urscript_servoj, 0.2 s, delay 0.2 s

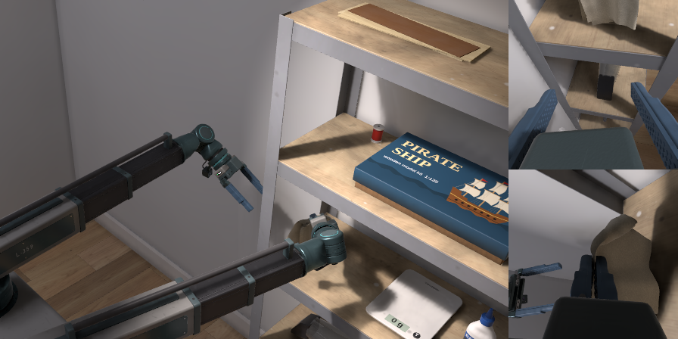R joints 15 114 117 63 -63 -9, 814 -177 913, 64 65 -41, 0 -54 -84, 3. L joints 3 137 170 52 -80 -83, 808 28 868, 21 -77 -60, -96 -27 0, 80. Torso joints 523. Camera -325 -895 1993, 63 52 -57, 67 -74 7
servoj([0.2581, 0.114, 0.117, 1.0916, -1.1000, -0.1614]) # right
rq_move(246) # right
servoj([0.0587, 0.137, 0.170, 0.9161, -1.4034, -1.4400]) # left
rq_move(0) # left
set_torso([0.523])

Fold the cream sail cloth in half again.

servoj([0.2784, 0.119, 0.122, 1.0530, -1.1422, -0.1832]) # right
rq_move(240) # right
